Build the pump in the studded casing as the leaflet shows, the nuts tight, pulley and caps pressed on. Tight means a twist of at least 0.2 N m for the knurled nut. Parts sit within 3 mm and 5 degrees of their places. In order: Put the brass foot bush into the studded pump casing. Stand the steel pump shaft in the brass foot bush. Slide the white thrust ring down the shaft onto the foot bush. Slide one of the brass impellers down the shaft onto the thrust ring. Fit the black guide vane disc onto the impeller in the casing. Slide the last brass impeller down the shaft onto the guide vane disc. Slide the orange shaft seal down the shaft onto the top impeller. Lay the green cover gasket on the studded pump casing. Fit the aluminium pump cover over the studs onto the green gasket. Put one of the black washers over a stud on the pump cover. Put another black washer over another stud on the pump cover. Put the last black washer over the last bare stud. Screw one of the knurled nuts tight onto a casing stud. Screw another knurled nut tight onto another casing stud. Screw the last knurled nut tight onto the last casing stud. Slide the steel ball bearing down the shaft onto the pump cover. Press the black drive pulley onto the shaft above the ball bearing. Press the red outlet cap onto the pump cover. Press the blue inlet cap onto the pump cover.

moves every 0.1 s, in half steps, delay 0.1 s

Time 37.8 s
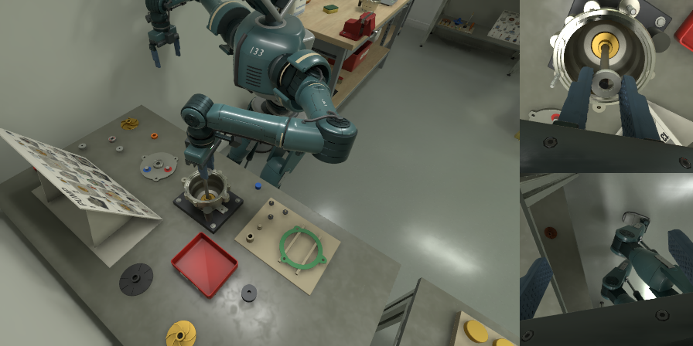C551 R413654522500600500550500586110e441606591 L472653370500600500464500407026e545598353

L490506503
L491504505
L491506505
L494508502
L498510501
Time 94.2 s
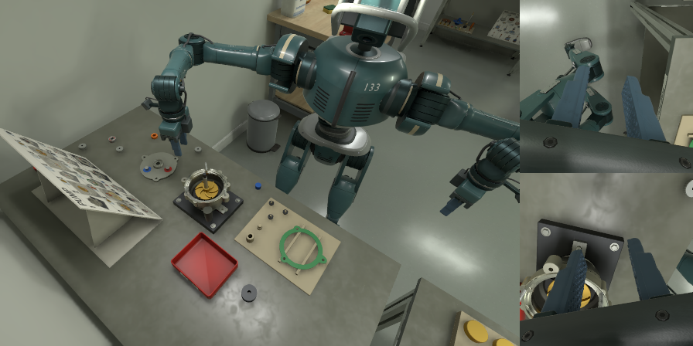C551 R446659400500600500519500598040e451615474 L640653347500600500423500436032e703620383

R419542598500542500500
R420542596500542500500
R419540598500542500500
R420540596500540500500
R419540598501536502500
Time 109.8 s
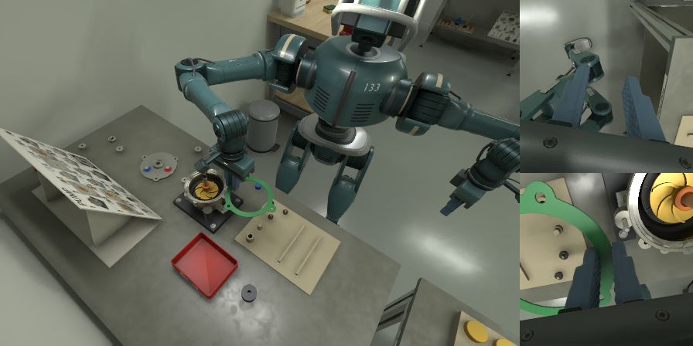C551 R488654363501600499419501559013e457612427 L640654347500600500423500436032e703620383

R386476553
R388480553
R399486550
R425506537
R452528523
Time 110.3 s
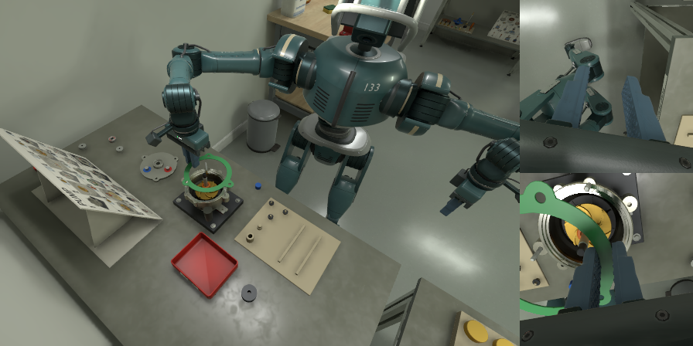C551 R460648376500600500419500558013e451611447 L640653347500600500423500436032e703620383

R478548510
R492552502e499510511
R500536500
hold
R500502500
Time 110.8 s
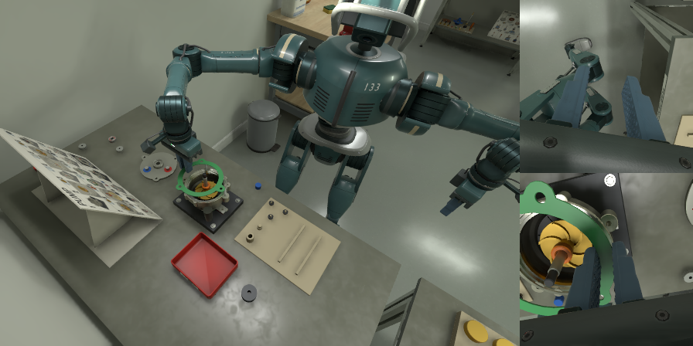C551 R456658378500600500419500558013e450614452 L640653347500600500423500437032e703619383

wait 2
R502502501
R505504505
R505506505
R505506505
R505506505
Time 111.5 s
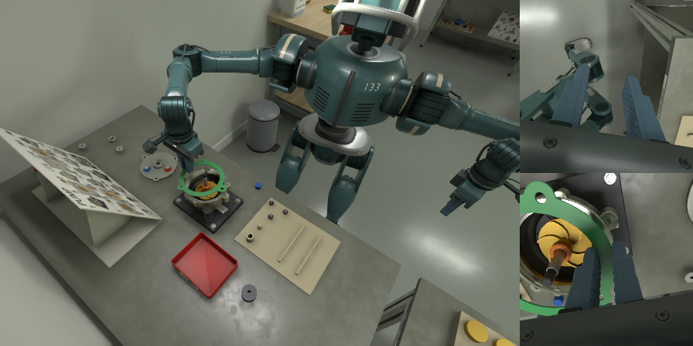C551 R457659378500600500418500558013e450614452 L640653347500600500423500436032e703619383

R504504507500498500500
R504504507
R505506505
R503508503
R501510502
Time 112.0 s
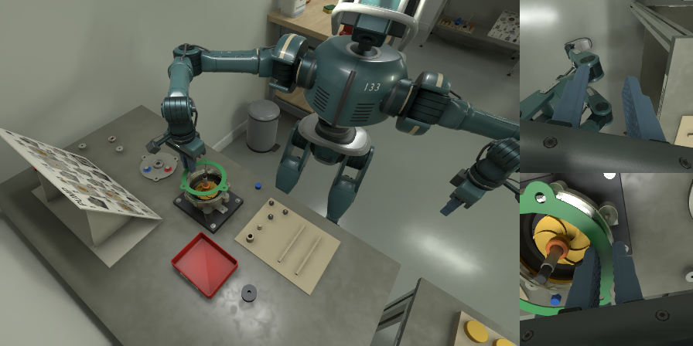C551 R458661380500600500418500557013e450615454 L640653347500600500423500436032e703619383

R500512500
R500512500
R502512499
R500510500
R500506500
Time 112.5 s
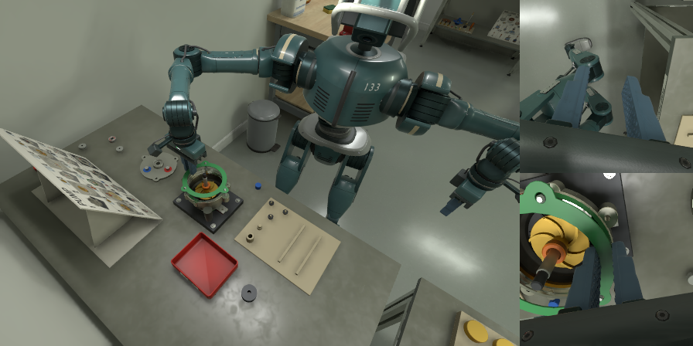C551 R458663380500600500418500557013e450616454 L640653347500600500423500436032e703619383

hold
hold
R500516500
R500528500500500500510
R500524500500500500507
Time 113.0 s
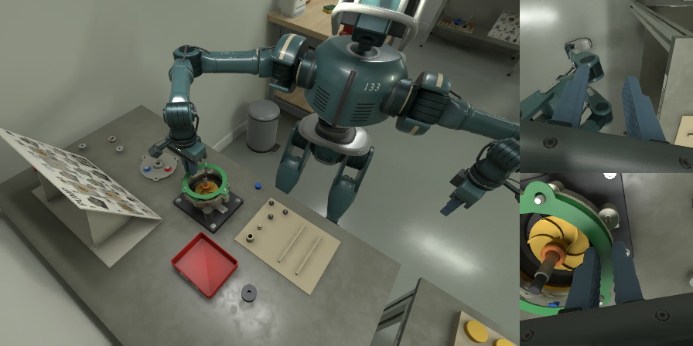C551 R458665380500600500418500557013e450616454 L640653347500600500423500436032e703619383

hold
hold
hold
hold
R500468500
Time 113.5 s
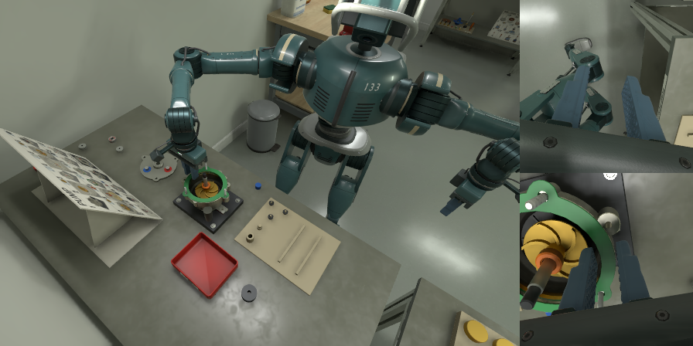C551 R458668380500600500418500557020e450617455 L640653347500600500423500436032e703619383

R500436500500500500530
R498414501500504500500
R497414503500506500500
R483446515500510500500
R468486527500514500500
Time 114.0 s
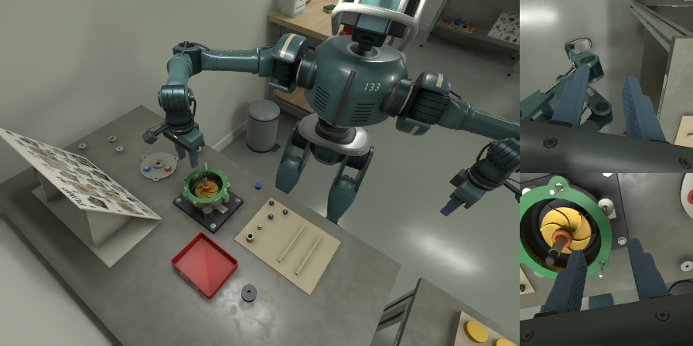C551 R458651381500600500420500560044e450613454 L640653347500600500423500436032e703619383

R443528544500526500500
R422554558500540500500
R412568567500550500500
R409570572500554500500
R411570571500554500500
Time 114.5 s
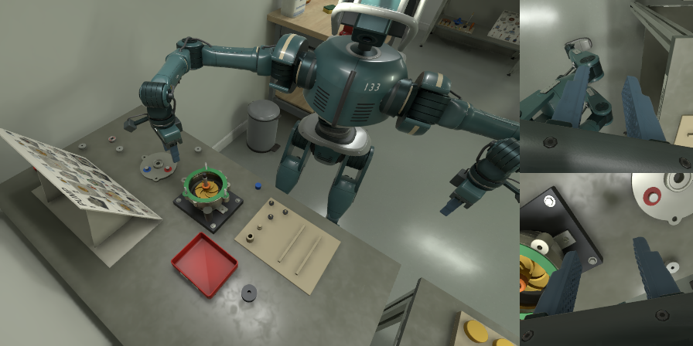C551 R440661394500600500443500582050e450615466 L640653347500600500423500437032e703619383

R411572569500552500500
R421570560500546500500
R437568550500534500500
R462568529501522502500
R485562512501514502500
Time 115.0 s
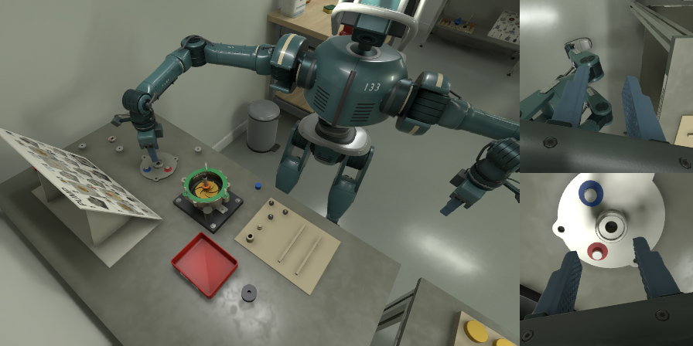C551 R419681410500600500481500598050e452619477 L640653347500600500423500436032e703619383

R499538502
R500514500
hold
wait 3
R502498499
hold
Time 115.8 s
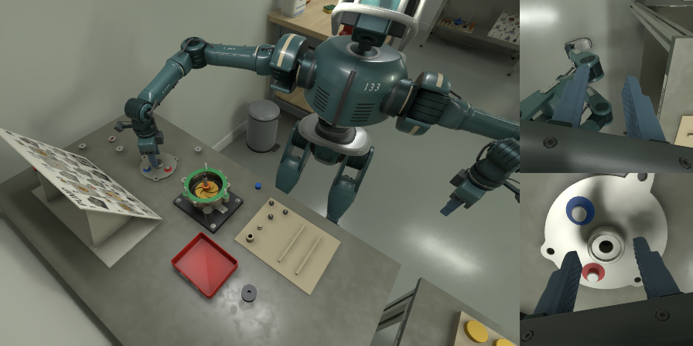C551 R419686410500600500483500599050e452619477 L640653347500600500423500436032e703619383

hold
hold
R500502500
R500506500
R502510499
R502510499
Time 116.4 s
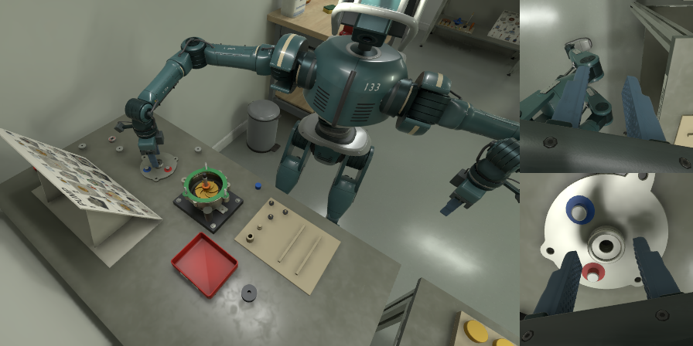C551 R419687410500600500484500599050e452619477 L640653347500600500423500437032e703619383

R502510499
R500510500
R500512500
R500512500
R500512500
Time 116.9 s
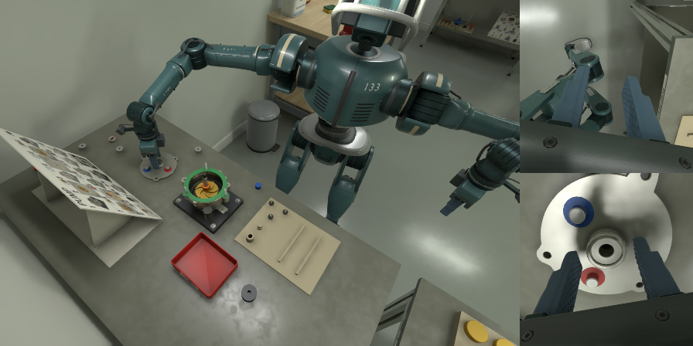C551 R420690410500600500483500599050e451620476 L640653347500600500423500437032e703619383

R500510500
R500510500e497494495
R500510500
R500508500
hold
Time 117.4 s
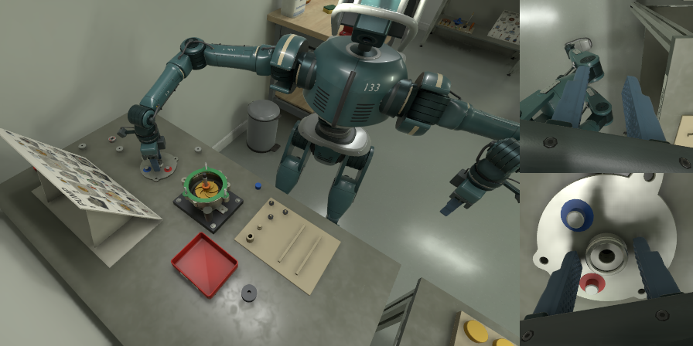C551 R420693410500600500483500599050e451620476 L640654347500600500423500436032e703620383

R500502500
hold
R500500500500502500460
R500500500500502500460
R500500500500500500460
R500500500500498500462
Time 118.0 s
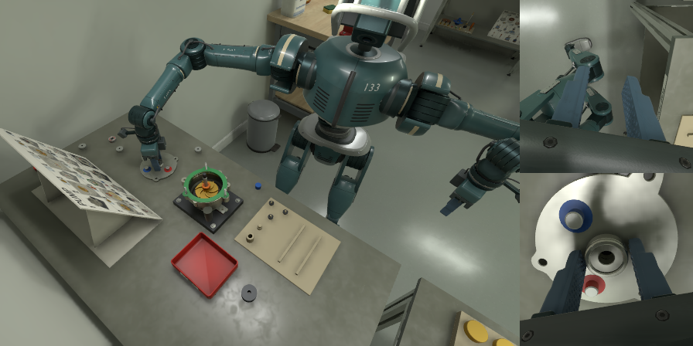C551 R420693410500600500484500599038e451620476 L640653347500600500423500436032e703620383

hold
R500500500500500500500
hold
hold
R501470498500514500500
R507442494500532500500
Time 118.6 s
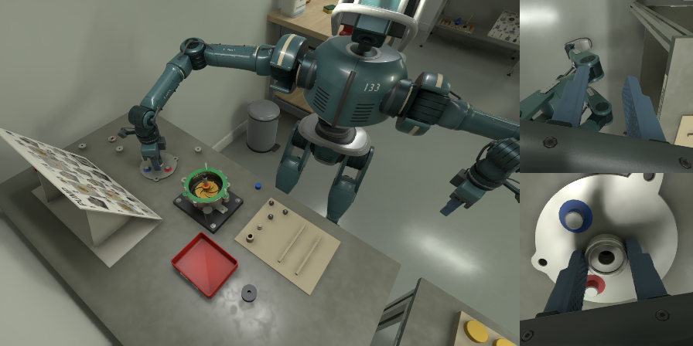C551 R420692410500600500487500599037e451619476 L640653347500600500423500436032e703620383

R522418482498558501500
R538412471500578500500
R545418465500586500500
R546428463499590498500
R545436465499592498500
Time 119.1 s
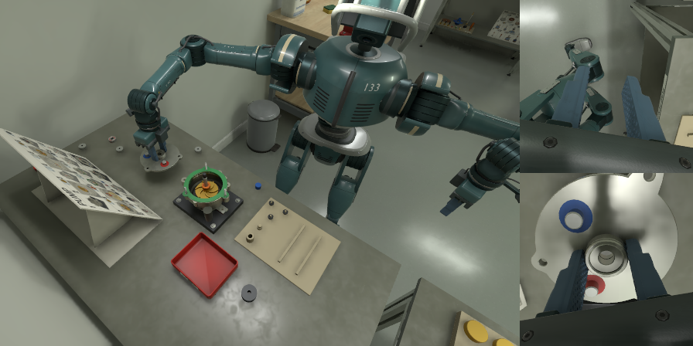C551 R429671403500600500552500585037e451617475 L640653347500600500423500436032e703620383

R541440468500592500500
R539442469500592500500
R541444468500590500500
R541448468500590500500e499486471
R543448466498592501500e498480469
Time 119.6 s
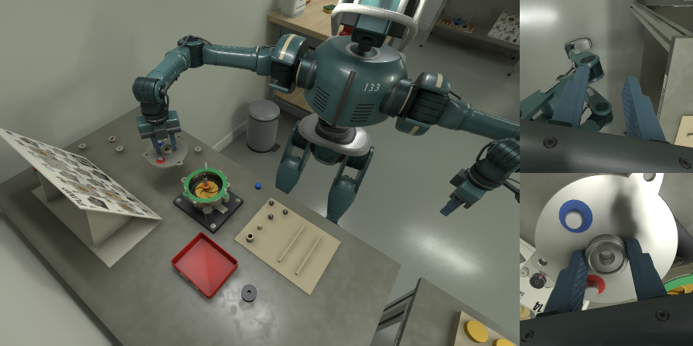C551 R438658396500600500596500528037e450615469 L640653347500600500423500437032e703620383

R546452463498592501500
R550458462500592500500
R555464458499592498500
R557470456499592498500
R563476450500592500500
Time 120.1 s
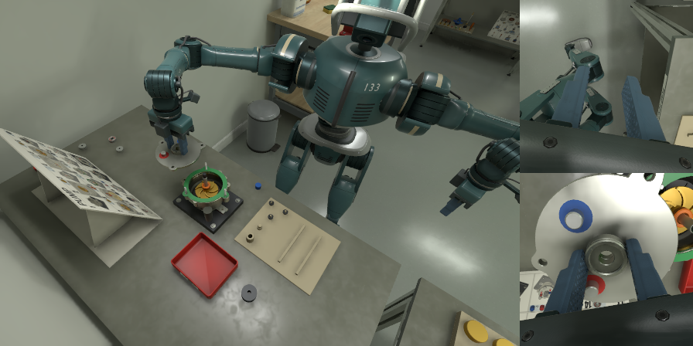C551 R453647385500600500580500440037e450611457 L640653347500600500423500437032e703619383

R568484446500590500500
R568492446500582500500
R562500454500568500500
R541518468500552500500e506496469
R523532484499538498500
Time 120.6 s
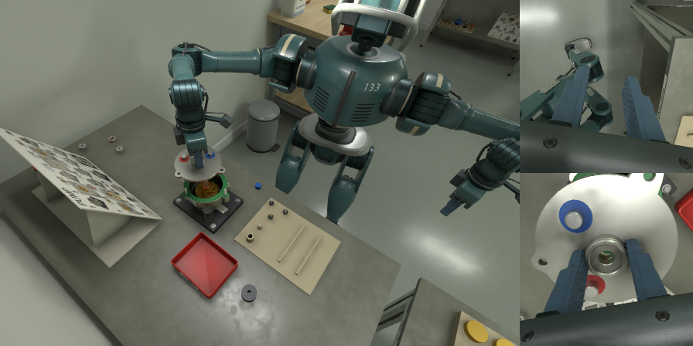C551 R468645373500600500530500404037e452610445 L640653347500600500423500436032e703619383

R507526494499520498500
R502510499
hold
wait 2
R500500500
R502504501500502500500
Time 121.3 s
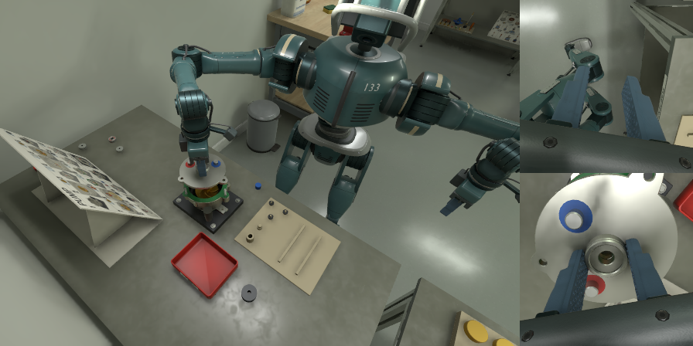C551 R470650372501600500517500402037e452610443 L640653347500600500423500436032e703620383

R502508501
R501508502
R500508500
R500508500
R502510499
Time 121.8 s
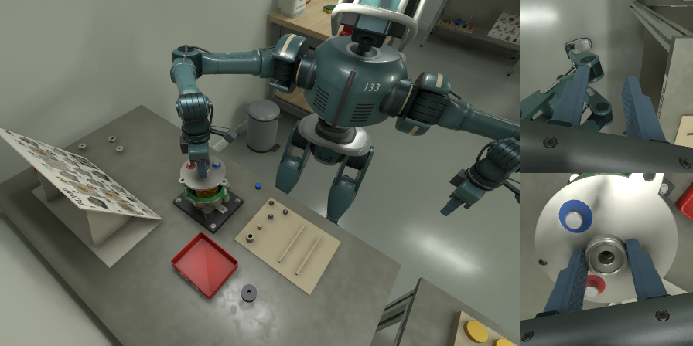C551 R470652372501600500516500401037e452611443 L640653347500600500423500437032e703620383

R502510501
R501508502
R500506500
R499506498
R501508498
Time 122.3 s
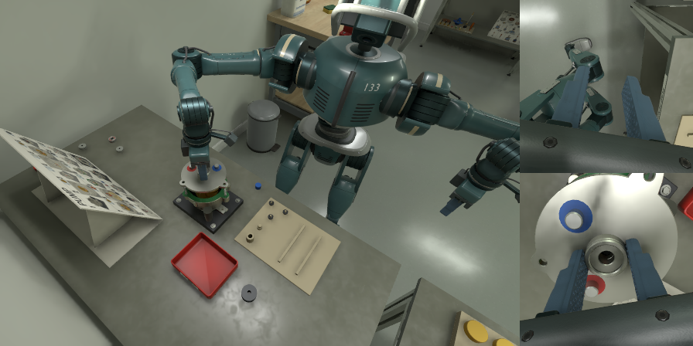C551 R470655372501600500516500401037e452612444 L640653347500600500423500436032e703620383

R500508500
R501508502501500502500
R501508502
R502508499
R502508499
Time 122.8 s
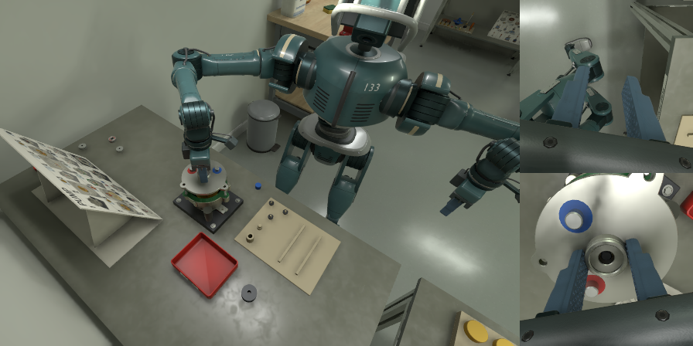C551 R470658372500600500516500401037e452613444 L640653347500600500423500436032e703620383

R500508500
R500510500
R500508500
R500508500
R500508500
